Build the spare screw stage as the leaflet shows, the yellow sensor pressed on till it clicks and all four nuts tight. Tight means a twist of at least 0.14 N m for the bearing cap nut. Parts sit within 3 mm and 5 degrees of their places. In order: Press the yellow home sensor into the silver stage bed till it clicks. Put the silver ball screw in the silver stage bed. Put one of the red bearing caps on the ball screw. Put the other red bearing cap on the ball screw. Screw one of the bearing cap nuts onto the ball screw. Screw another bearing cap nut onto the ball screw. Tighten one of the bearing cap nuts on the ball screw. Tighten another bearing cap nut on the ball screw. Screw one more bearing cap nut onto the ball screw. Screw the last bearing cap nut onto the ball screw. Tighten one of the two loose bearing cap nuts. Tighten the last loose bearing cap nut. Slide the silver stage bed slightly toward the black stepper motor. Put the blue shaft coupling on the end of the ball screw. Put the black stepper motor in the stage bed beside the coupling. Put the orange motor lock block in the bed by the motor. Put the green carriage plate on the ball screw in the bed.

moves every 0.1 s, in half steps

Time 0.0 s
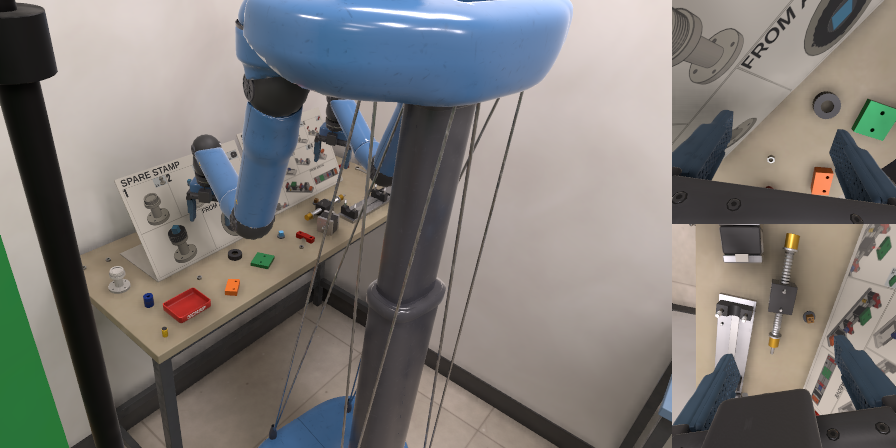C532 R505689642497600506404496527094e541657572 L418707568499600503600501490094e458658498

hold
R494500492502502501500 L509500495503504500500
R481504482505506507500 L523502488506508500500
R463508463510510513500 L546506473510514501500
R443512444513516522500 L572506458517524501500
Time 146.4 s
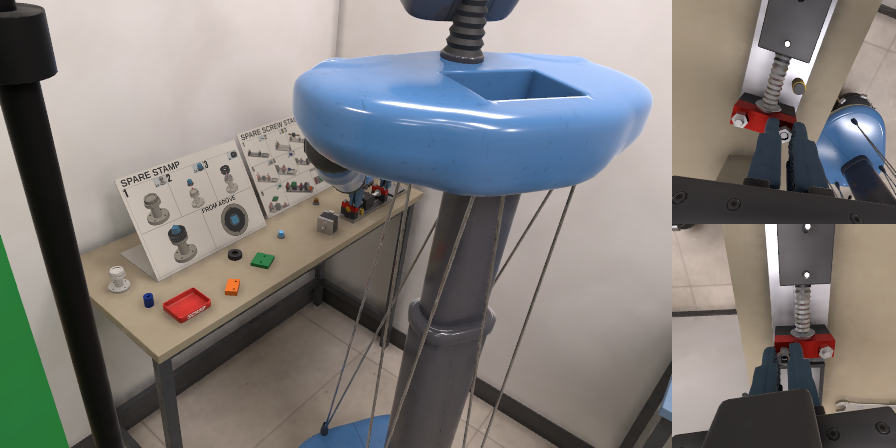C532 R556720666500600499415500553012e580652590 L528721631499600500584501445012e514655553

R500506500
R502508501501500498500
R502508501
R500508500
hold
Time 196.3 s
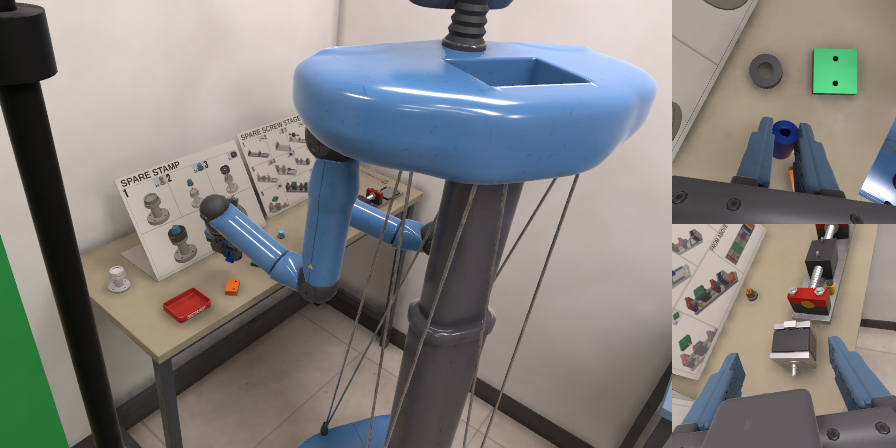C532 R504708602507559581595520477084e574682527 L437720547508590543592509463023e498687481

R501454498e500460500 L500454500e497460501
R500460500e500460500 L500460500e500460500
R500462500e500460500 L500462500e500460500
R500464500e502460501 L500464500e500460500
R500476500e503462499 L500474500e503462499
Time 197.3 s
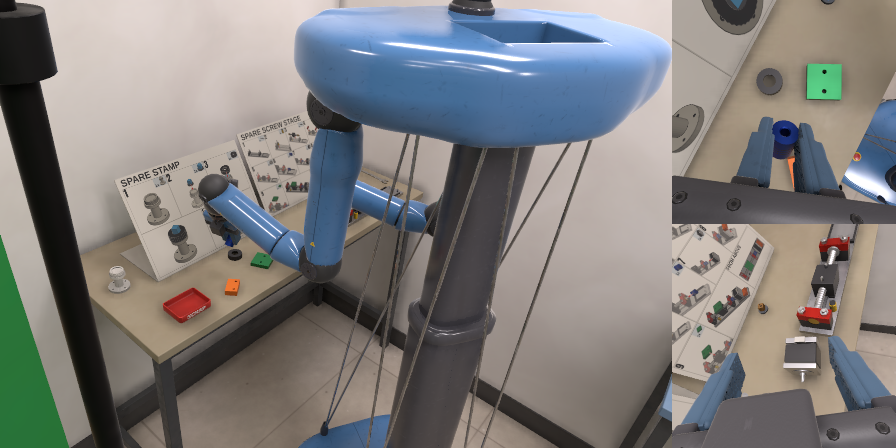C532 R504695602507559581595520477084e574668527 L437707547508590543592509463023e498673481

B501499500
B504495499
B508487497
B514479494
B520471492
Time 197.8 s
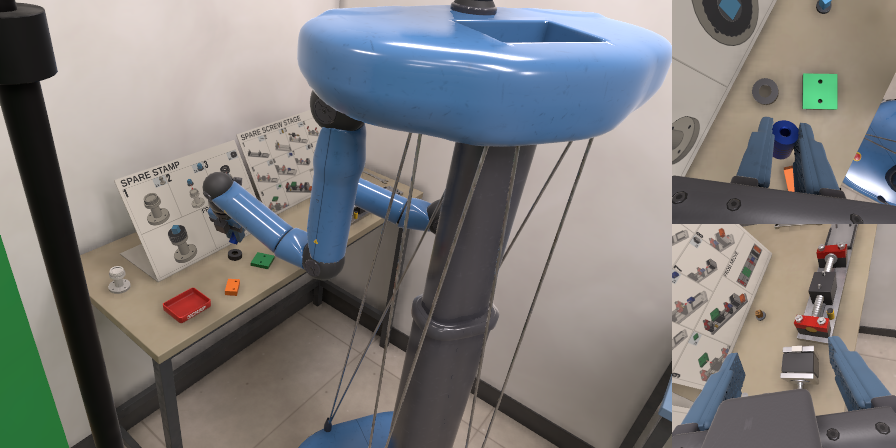C532 R508695606508558581595520476084e578668532 L440707553509589544592509462023e502673487

B524464490
B528457489
B531453488
B534449487
B536446486
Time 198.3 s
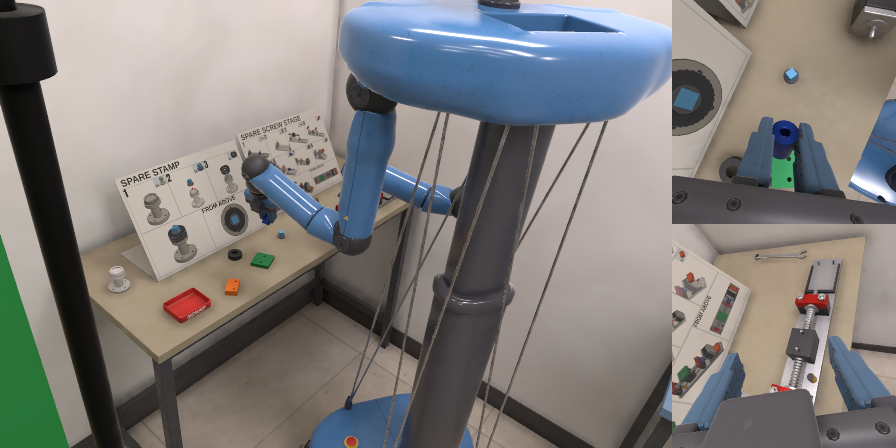C532 R532695632512559580594520472084e598668554 L462707582511590543590509458023e519673512

B537445486
B537444485
B536445485
B535447486
B533450487
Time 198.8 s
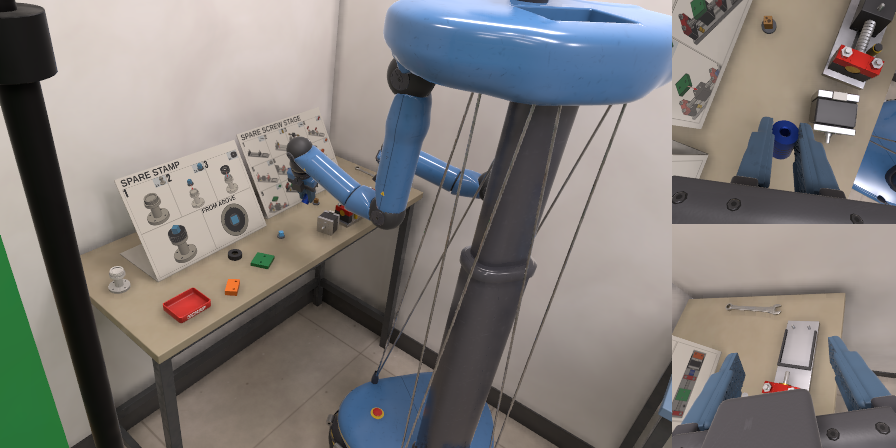C532 R562695663516559579592520466084e624668581 L490707617513590542588509453023e543673544

B530454488
B526460490
R499498496500500500500 B522467491
B518474493
B513481495
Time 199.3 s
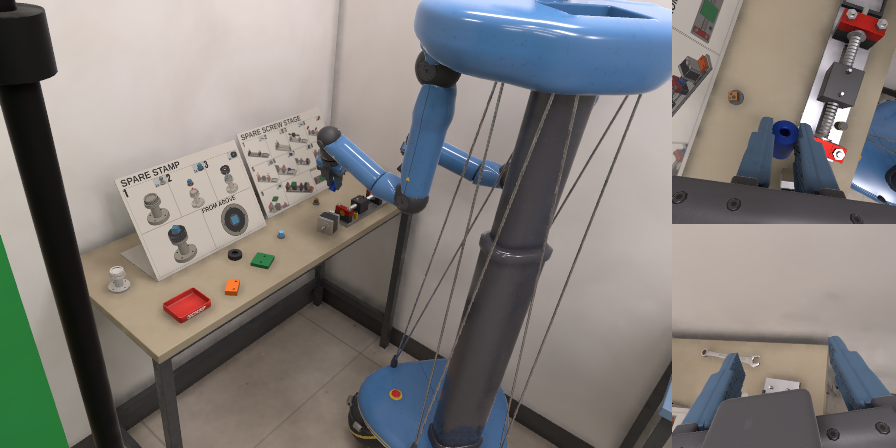C532 R585695683519559578591520463084e643669598 L510707639514590541586509450023e560673564

B507489497
hold
R495496495
hold
hold
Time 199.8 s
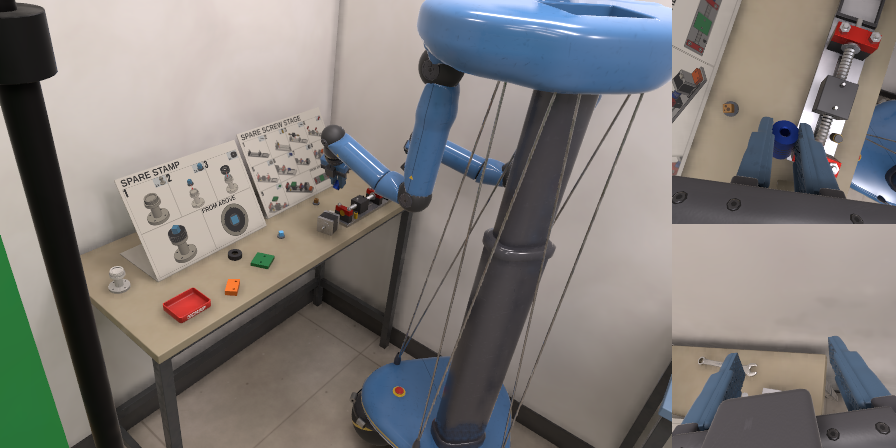C532 R587695684519559579590520463084e645668600 L512707641515590542586509449023e563673566

hold
hold
R514504491495498505500 L511496515497500505500
R526508475487496512500 L520494531494498511500
R548516457476492520500 L538490555490498518500
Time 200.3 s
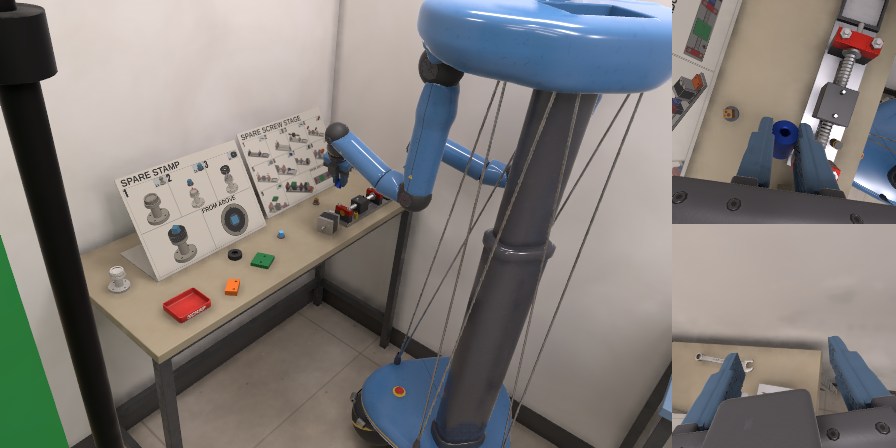C532 R590696682516563576590522463084e649670598 L514707645511591539586512450023e563673567

R567522442466488526500 L554486576487498526500
R579524434463486531500 L565482591485498532500
R581524431461486533500 L569482595485496534500
R577524430463486533500 L569484595482496531500
R568520434465486532500 L569490591480498531500
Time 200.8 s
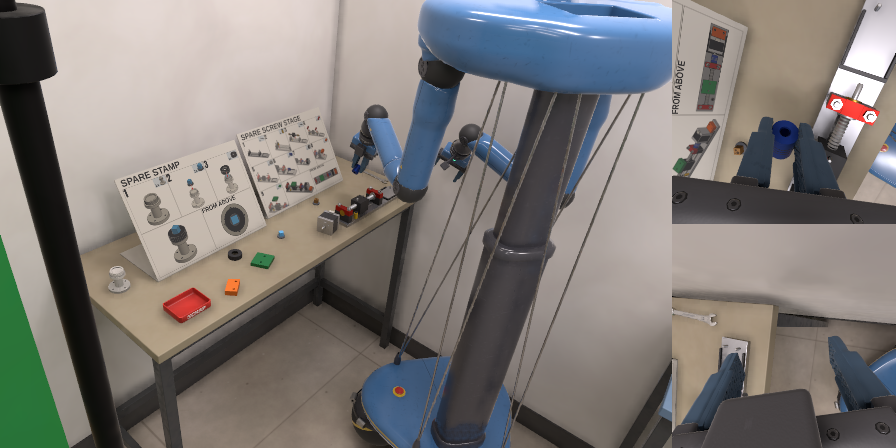C532 R610702664485585550586536464084e675673582 L532703669483595525581528449023e561672580

R549512449475490524500 L575504584472500529500
R531506467485494515500 L578520569462500525500
R515504487493498507500 L572546529453502513500
L563572490447502500500
L551586468449500492500
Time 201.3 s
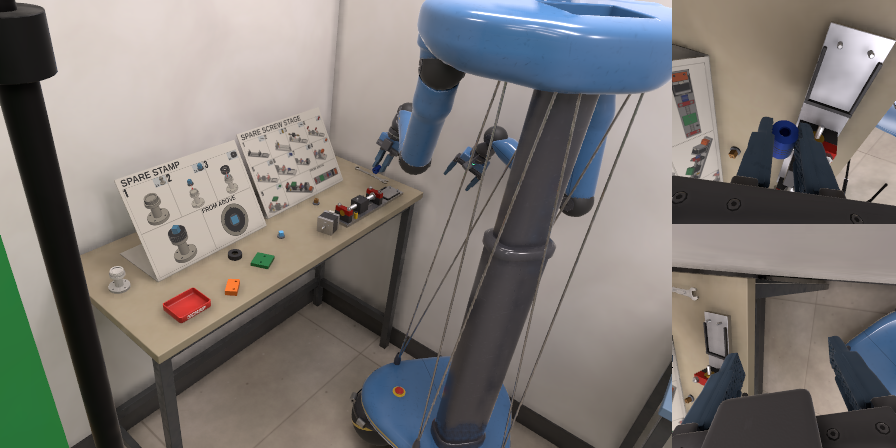C532 R618704656471588538583543464084e681672572 L551713681465593488576520438023e567662608

R498500498 L541586459454500487500
L525566466467500489500
L509538484
L501516496498500498500
L500506498
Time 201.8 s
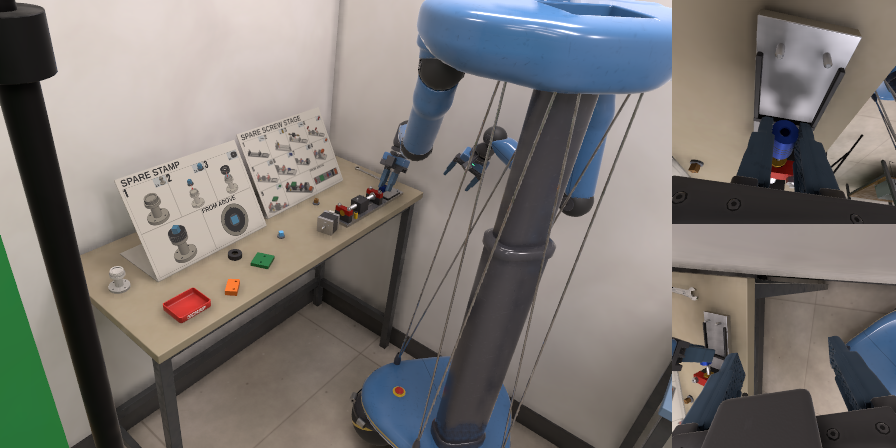C532 R617704656472588538583542464084e681672572 L557727674471589466576500436023e569657617

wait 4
R500500500
hold
hold
hold
L498498498
L497498495
L497498493
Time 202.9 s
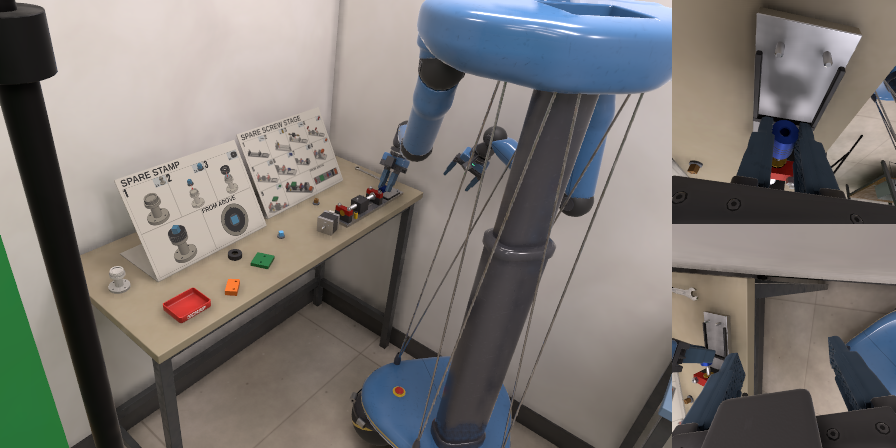C532 R617704656472588538583542464084e681672572 L557728674471589466576500436023e569657616

R500500498 L497500493
L495500493
L493498493
L493498493
L494500491
